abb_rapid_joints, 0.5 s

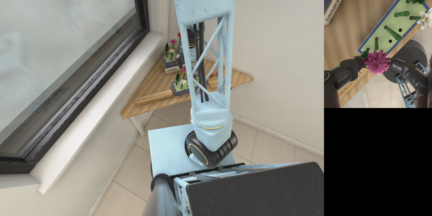R joints -29 26 -41 123 24 40 106, 575 -60 1004, -2 -2 -100, -70 -71 3, 46, tips 0 -36 176, 30 103 173, 0 33 178, -30 95 176. Torso joints 538. Camera 0 194 1667, 42 -7 -90, -16 -99 0
MoveAbsJ [-29.0,26.2,-41.3,123.3,24.5,40.0,105.7], vmax, fine, tool0;
g_MoveTo 45.8;
Set_thumb [0.0,-36.3,175.6];
Set_index [30.3,103.3,173.2];
Set_middle [0.0,32.8,178.0];
Set_ring [-30.3,94.8,175.7];
Set_torso [537.6];

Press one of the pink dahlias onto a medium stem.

MoveAbsJ [-27.5,27.7,-40.2,123.0,25.8,39.0,104.3], vmax, fine, tool0;
g_MoveTo 31.1;
Set_thumb [0.0,-24.9,172.7];
Set_index [30.3,108.8,170.2];
Set_middle [0.0,16.2,173.1];
Set_ring [-30.3,94.9,175.6];
